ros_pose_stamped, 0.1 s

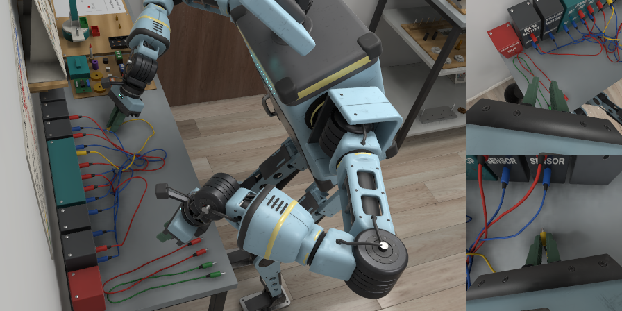R 512 -233 16, 48 16 -86, 32 -95 0, 10. L 482 284 175, 37 -32 -87, -67 -75 -1, 23. Base. Camera 668 898 1110, -32 -62 -72, -94 33 13
right_pose: {position: {x: 0.5117, y: -0.2329, z: 0.0156}, orientation: {x: -0.952, y: -0.157, z: -0.257, w: 0.042}}
right_gripper: {position: 0.0104}
left_pose: {position: {x: 0.4817, y: 0.2842, z: 0.1755}, orientation: {x: 0.903, y: -0.346, z: 0.239, w: 0.084}}
left_gripper: {position: 0.0234}
base: {forward: 0.0000, left: 0.0000, turn_left: 0.000}

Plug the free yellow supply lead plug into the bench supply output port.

right_pose: {position: {x: 0.5127, y: -0.2329, z: 0.0336}, orientation: {x: -0.953, y: -0.157, z: -0.257, w: 0.042}}
right_gripper: {position: 0.0000}
